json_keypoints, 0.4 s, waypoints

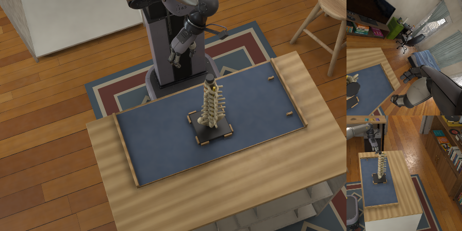R 424 -114 1236, 0 0 -100, 28 -96 0, 40, tips 12 13 105, 20 66 106, 5 66 105, -9 34 56. Base. Camera 1182 -318 2475, -43 8 -90, 33 94 -7
{"arm": {"points": [423.9, -114.5, 1356.0, 415.6, -85.4, 1236.0, 432.3, -143.5, 1236.0], "thumb": [12.5, 12.7, 104.6], "index": [19.7, 65.8, 105.6], "middle": [5.2, 65.7, 105.5], "ring": [-8.5, 33.7, 55.5]}, "base": [0.0, 0.0, 0.000]}

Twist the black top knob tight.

{"arm": {"points": [425.5, -115.8, 1353.4, 417.0, -86.5, 1233.4, 433.8, -145.0, 1233.4], "thumb": [12.2, 12.0, 104.5], "index": [20.2, 66.4, 105.6], "middle": [5.2, 66.2, 105.4], "ring": [-8.6, 33.9, 55.1]}}
